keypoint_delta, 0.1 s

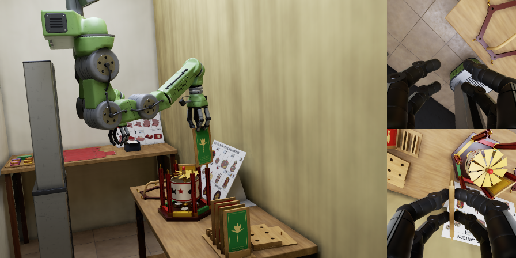R 14 232 1651, 5 100 3, -64 0 76, 1, tips 18 -8 146, 18 10 146, -18 9 146, -18 -9 146. L -432 355 2121, 0 100 -1, 89 0 -46, 30, tips 18 23 147, 18 -23 147, -18 -23 147, -18 23 147. Base. Camera 642, -1 14 99, 100 6 0

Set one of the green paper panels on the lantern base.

R469489541497500505501500497t500515492i500480490m500479490r500517492 L500500500504500498496500502t500500500i500500500m500500500r500500500 B500500500
